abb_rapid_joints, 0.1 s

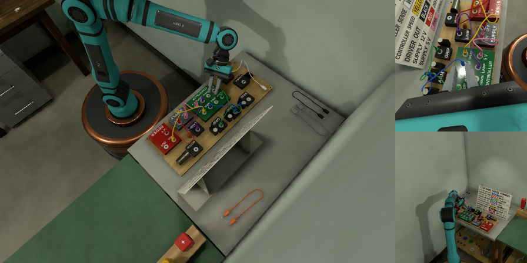R joints -51 5 105 -37 85 -64, 535 370 112, 35 -53 -77, -83 -55 0, 20. Camera 1059 23 1019, -39 18 -90, 55 84 -7
MoveAbsJ [-50.9,4.9,105.5,-37.4,84.7,-64.1], vmax, fine, tool0;
g_MoveTo 19.8;

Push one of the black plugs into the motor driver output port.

MoveAbsJ [-51.1,4.7,103.6,-36.9,86.0,-64.9], vmax, fine, tool0;
g_MoveTo 23.8;
